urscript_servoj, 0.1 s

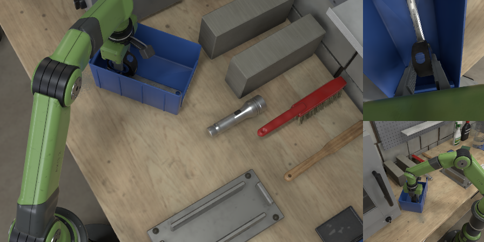R joints -41 36 85 -19 70 73, 352 301 80, 0 0 -100, -78 -63 0, 32. Camera 116 -261 1183, 23 30 -93, 85 -52 5
servoj([-0.7078, 0.6328, 1.4761, -0.3339, 1.2143, 1.2680])
rq_move(178)

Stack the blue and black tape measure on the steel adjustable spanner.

servoj([-0.7077, 0.6589, 1.5047, -0.3112, 1.1452, 1.2898])
rq_move(255)
